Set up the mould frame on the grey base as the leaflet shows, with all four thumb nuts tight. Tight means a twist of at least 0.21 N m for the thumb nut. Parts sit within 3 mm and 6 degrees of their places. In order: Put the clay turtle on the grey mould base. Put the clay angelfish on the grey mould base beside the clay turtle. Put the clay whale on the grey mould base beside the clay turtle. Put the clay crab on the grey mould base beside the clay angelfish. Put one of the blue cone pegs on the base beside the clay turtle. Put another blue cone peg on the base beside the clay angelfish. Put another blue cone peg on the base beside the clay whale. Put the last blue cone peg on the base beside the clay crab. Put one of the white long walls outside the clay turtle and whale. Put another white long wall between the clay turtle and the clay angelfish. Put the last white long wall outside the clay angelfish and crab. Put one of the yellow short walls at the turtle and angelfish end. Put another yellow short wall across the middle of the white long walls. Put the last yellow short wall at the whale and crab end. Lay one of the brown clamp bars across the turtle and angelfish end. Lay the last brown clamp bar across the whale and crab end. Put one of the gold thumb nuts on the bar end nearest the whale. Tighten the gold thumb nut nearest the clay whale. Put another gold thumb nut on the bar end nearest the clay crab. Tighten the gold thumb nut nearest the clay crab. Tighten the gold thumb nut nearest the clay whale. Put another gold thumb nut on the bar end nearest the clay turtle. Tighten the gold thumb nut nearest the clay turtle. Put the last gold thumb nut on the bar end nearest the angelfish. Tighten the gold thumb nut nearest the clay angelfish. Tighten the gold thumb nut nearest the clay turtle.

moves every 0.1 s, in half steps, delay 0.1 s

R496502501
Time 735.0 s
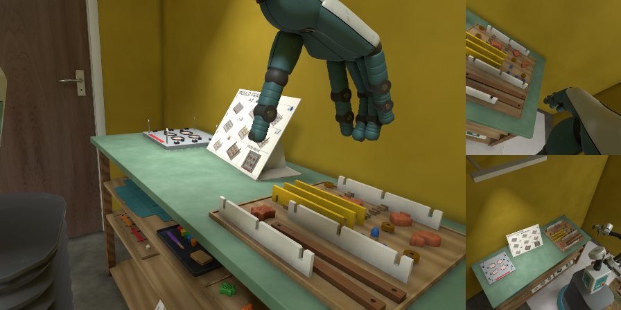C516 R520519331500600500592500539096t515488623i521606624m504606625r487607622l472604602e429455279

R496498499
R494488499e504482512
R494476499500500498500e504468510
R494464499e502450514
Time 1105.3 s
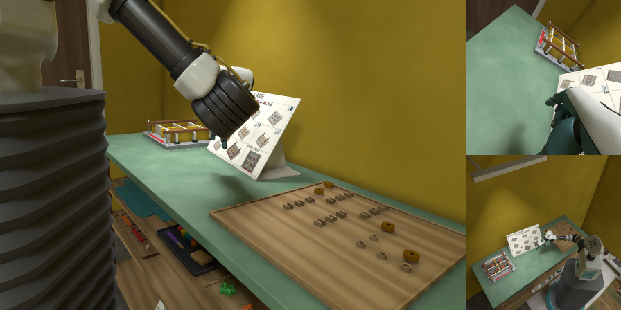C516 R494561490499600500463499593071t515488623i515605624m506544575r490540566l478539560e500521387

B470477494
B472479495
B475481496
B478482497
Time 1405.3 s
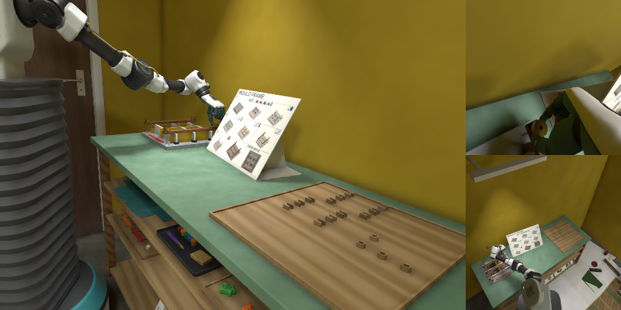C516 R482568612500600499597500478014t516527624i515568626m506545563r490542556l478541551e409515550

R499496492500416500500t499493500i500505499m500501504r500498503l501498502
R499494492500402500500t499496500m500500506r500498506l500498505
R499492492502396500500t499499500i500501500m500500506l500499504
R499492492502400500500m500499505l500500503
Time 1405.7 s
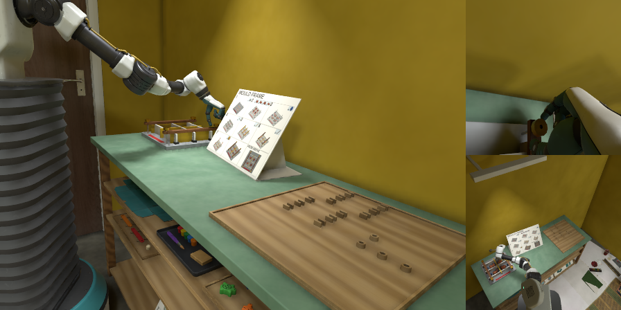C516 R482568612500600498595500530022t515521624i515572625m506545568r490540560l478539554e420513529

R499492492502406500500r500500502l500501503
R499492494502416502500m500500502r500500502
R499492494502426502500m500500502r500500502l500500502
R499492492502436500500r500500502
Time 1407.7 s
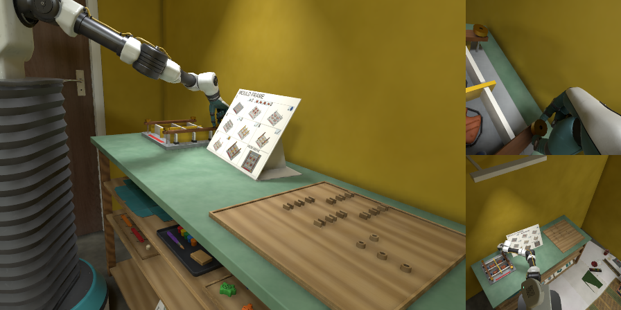C516 R483568612500600499561501579010t514529624i515566625m507544572r490540564l479539558e427503521

R497494492502580498500m500500497r500500497l501500497
R497494494500594500500t505529489m500500497r500500497
R497496496500606500500m500500497l500500498
R497496494500608500500t507529488m500500497r500500497l500500498
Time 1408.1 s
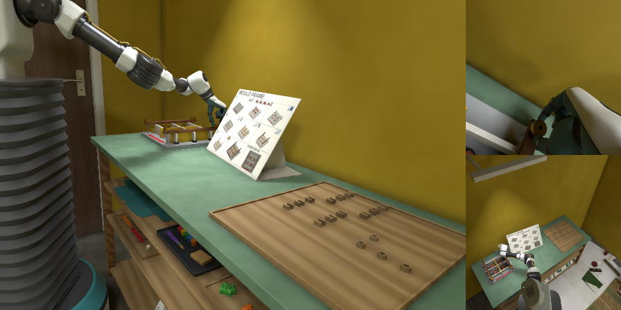C516 R483568612500600499594501535010t513529624i519564625m507544568r491540561l479539555e419513530

R495496495500596498500
R495496495500578498500t508531487i502472488m500500497r499501497l500501498
R497494492500566498500
R494494491498554500500t508530488m500500497l500501498
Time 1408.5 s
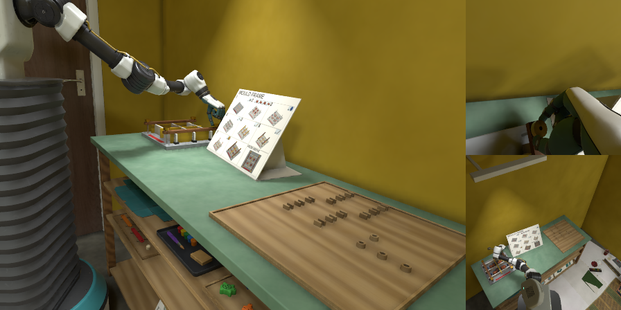C516 R483568612500600500598500478010t515529624i515564625m507544565r490540558l479540553e409515550

R494494491498532500500i505473489m500501498r500501499
hold
hold
Rr500501499l500501499
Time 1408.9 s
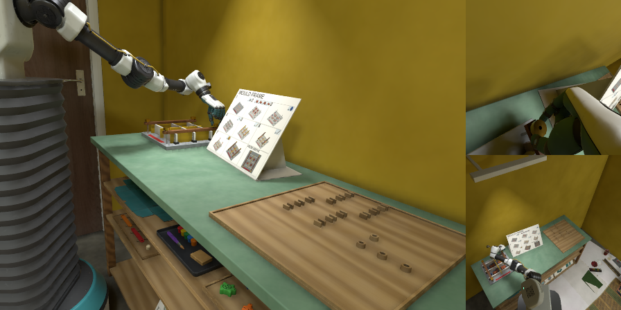C516 R483568612499600498593500464010t517529624i516565625m507545563r490541557l478541551e406512557

Rt503526490i503476490l500501500
R497494492502496500500t501511497i501490497
R497494492502492500500t500499500i500501500r500499501l500499501
R497494492502482498500t500497500i501503500
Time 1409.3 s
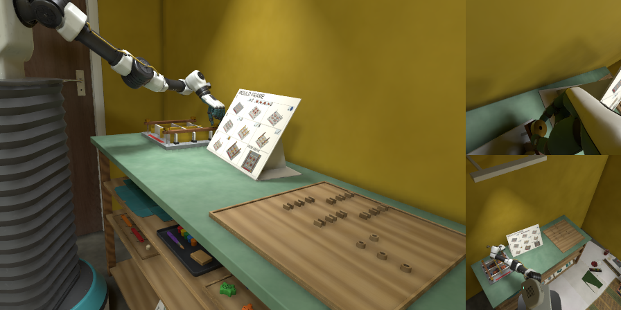C516 R483568612500600499595500468013t517527624i516567625m507545563r490541557l478541551e407513555

R497496492502468500500t500496500i501504500
R499496492500444500500t500494500i500505500m500499504r500500503l500500502
R499496492500422500500t499496500m500500506r500499503l501500503
R499496492500406500500i499501500m500500506l501499503
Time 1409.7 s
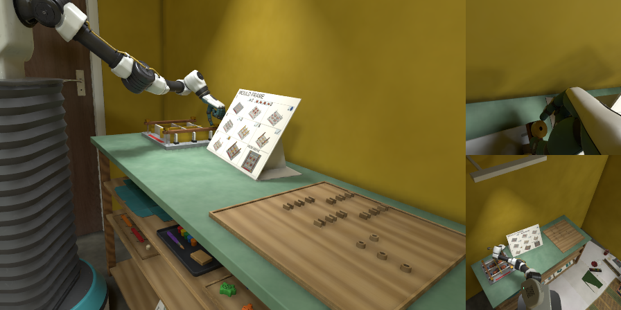C516 R483568612500600498600500501020t516522624i516571625m507544567r490541559l478540553e413516541

R497496492502398500500m499500506r500500505l501498503
R497494492502398500500m499499505r500500505l501498503
R497494492502406502500
R499492492502414502500m500500502r500500502l500500502
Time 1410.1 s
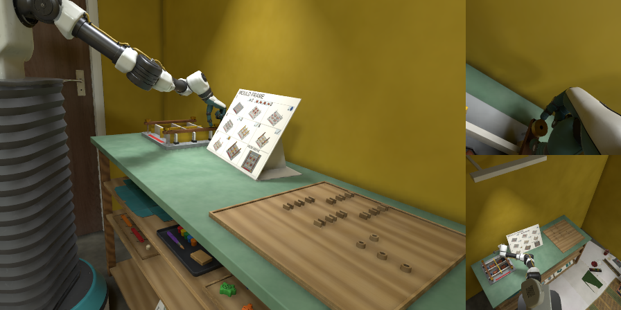C516 R482568612501600498577500564020t516522624i515571625m506543573r490540564l479538557e424508523

R499492492502424500500r500500502
R498494490502432500500
R498494490500438500500l500501501
R499494492502448500500
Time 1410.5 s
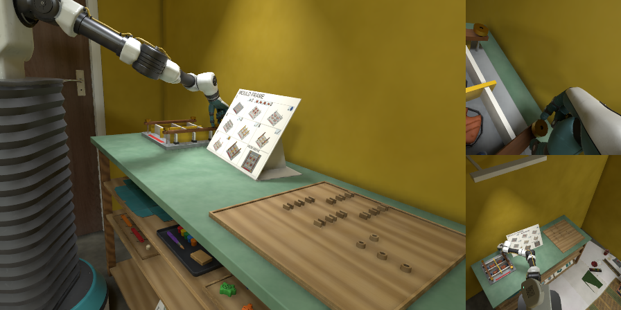C516 R483568612501600499538501592020t516522624i515571625m506544574r490540566l479539559e428501523

R497492494502470500500
hold
hold
R494494491500500500500
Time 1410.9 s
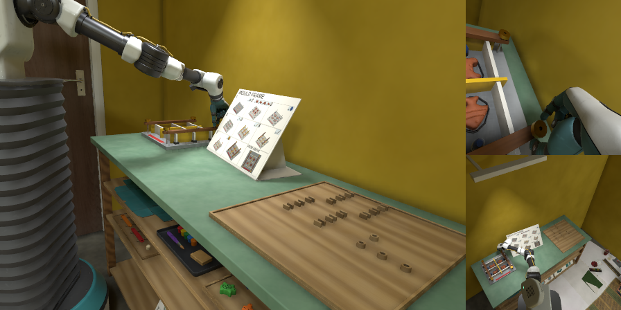C516 R483568612501600500525500597020t516522624i515571625m506544574r490540566l479539559e428500525

hold
hold
R496496490500502500500t500503500i500497500
R496496490502504500500t500504500i500496500
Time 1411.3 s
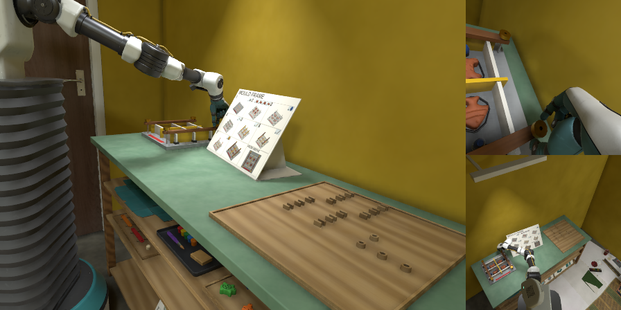C516 R483568612500600499525501597019t516523624i515571625m506544574r490540566l479539559e428500525

R494496491502506500500t500504500i500496500
R494496491500508498500t499504500i499496500
R495494493500516498500t499503500i499495500
R495494493500526498500t500504500i500501500
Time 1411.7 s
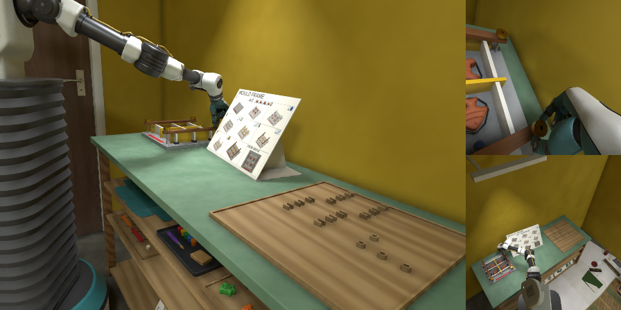C516 R483568612500600499531500595013t515527624i515567626m506544574r490540566l479539559e428500524

R496494490500542500500t501504499i501495499
R498496490502556500500t502515496i503483495m500500498r500500498l500500498
R497496492502564498500t503525491i504472490m500500497r500500497
R497496492500572498500t504528489i505469487m500500497l501500497
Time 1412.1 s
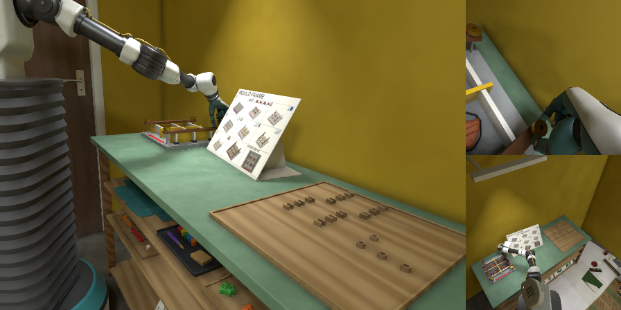C516 R483568612501600499565500576010t515530624i515566625m506544572r490540564l478539557e427504521

R497496494500586500500t504529489i506469487m500500497r500500497
R497496494502598500500t503529489m500500497r500500497l501501498
R497496494500606498500m500500497r500500497l500500498
R497496492500604498500t503530488m500500497r500500497l500500498
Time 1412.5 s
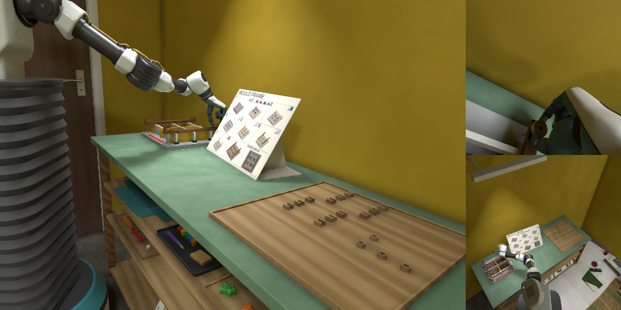C516 R483568612500600500596500527010t516529624i515564625m506544568r491540561l479540555e418514532

R495496493500588500500
R495496493500572500500i505471488m500500497r500500497l500501498
R496496490498564500500
R494496491498544498500m500500497r499501498l500501498
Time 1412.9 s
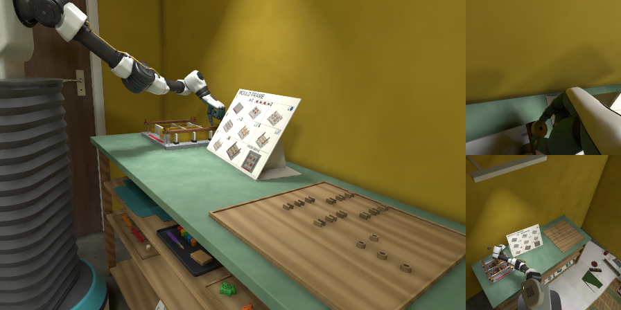C516 R483568612499600499595501469010t513529624i518564625m506544565r491540558l479541552e408514552

R492496491498520498500
hold
Rt508530488i502471487m500501499r500502499l500501499
hold
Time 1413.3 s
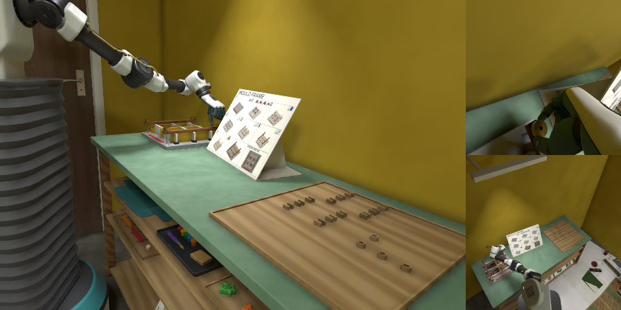C516 R483568612500600498594500465010t514529624i516565625m506545563r490542556l478542551e406512557

Rt505520494i501480493r500501500
R494496491502496500500t498505499i502495499m500499500r500499501l500499501
R494496491502490500500t496499500i503501501m500499501
R497496492502476500500t497497499i503503500
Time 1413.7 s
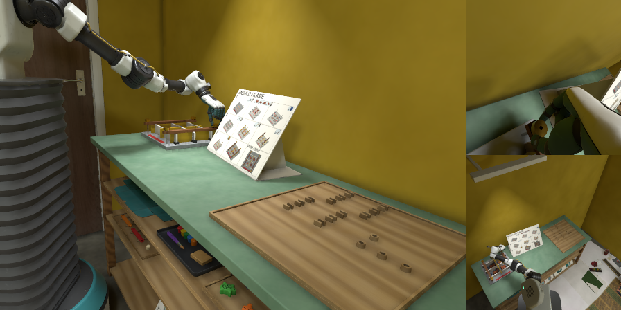C516 R483568612500600499595500468012t515528624i517566626m506544563r490541557l478541552e407513555

R499496492500460500500t498493500i502505500m500500502r500499501
R499496492502436500500t500493500i500506499m500499506r500500503l500500503
R499494492502414500500t501496500i498503499m500499507r500499504l501499503
R497494492502398500500i497500500m500500506
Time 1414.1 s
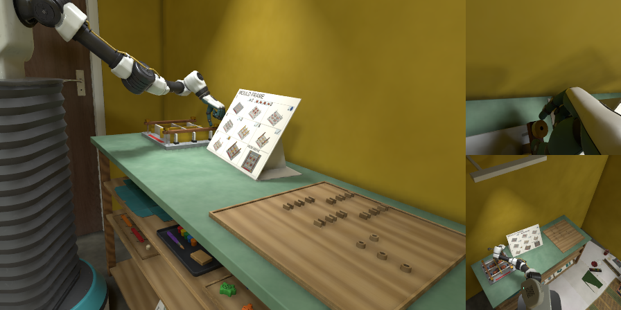C516 R483568612500600499600500508021t513521624i518572625m506543569r490540560l478540554e414516538

R499492492500390500500t502501500i498499500m500500505r500501504l501498503
R499492492502398500500t501501500r500501504l501499503
R499492494502412500500m500500502l501499503
R497492494502422500500r500500502l500500502
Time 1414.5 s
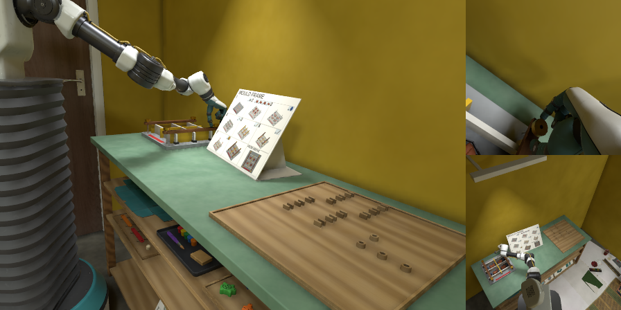C516 R482568612501600498572501569020t515522624i516571625m506543573r490541565l479539558e425507523

R499492494502444500500i499500500
R499492492504472499500l500500501
hold
hold
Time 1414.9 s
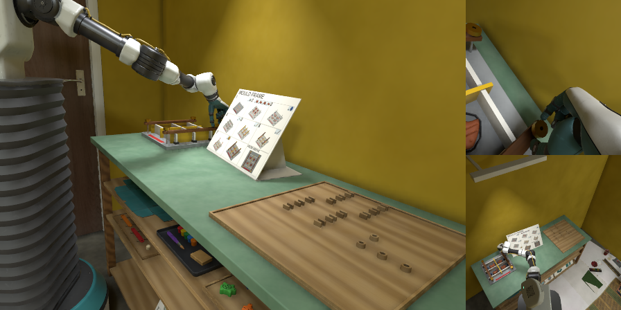C516 R483568612501600500552500586020t515522624i515571625m506543574r490541566l479539559e428502521

hold
R499494492500504500500t500504500i500495500m500500501
hold
R497494492500506500500t500504500i500495500
R497492492500508500500t500503500i500495500
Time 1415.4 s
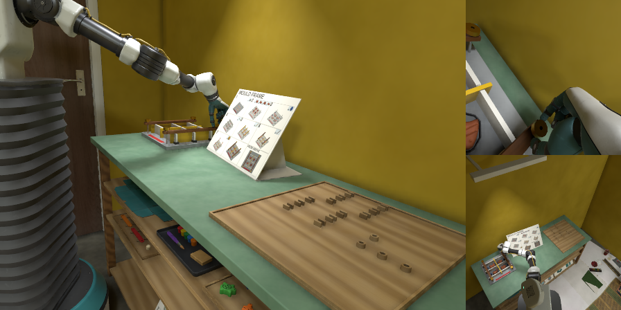C516 R483568612501600500554500584014t515526624i515568626m506543574r490541566l479538559e428503521

R497492492500516500500t500503500i500499500
R497494492500528500500t500499500i500498499
R497496492500552498500t501511497i502487496m500501499r500500499l500501499
R497496494500574498500t503522493i504476492m500500497r500500497l500501498
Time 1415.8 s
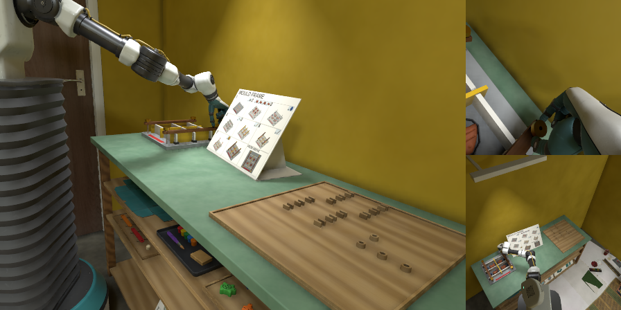C516 R483568612500600499565501576013t515526624i515567625m506543574r490541566l479539559e426506522

R497496494500590498500t503529489i505470487l501500497
R497496494500606500500i505471488m500500497r500500497l501501497
R495496493500608500500t504529489m500500497r500500497
R495496493500592498500m500500497l500500498
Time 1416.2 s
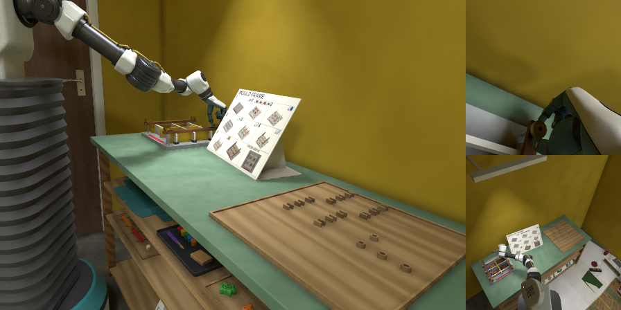C516 R483568612499600500598501522010t513528624i516563625m507543571r490541562l479540556e415515537

R495496493500574498500t506530489m500500497r500500497l500500498
R494494491500564498500
R492494491498552500500m500500497r500501497l500501498
R492494491498528500500
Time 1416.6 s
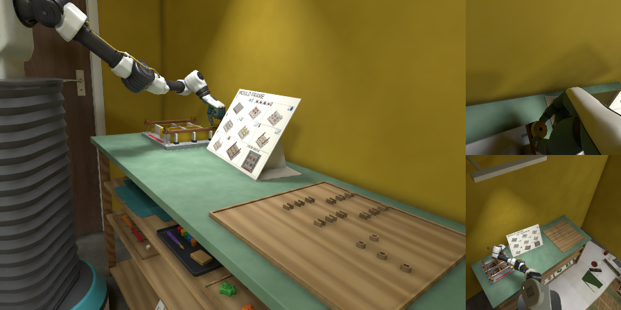C516 R483568612500600499595500468010t514528624i515563625m507544567r490541558l479540553e407513555

Ri505473488m500500497r499501498l500501498
hold
hold
R494496491500498498500t503517495i502484495
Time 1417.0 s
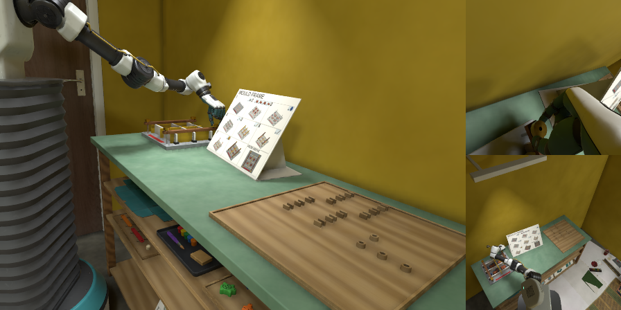C516 R483568612499600499594500465010t515528624i516564625m507544564r490542557l478541551e407512556

R494496491500492498500t500501500i499498500m500500501l500500501
R494496491502478500500t499498500i499502500
R496496490502464500500t500496500i500503500
R498496490502440500500t500494500i500505500m500500502r501500502l500500501
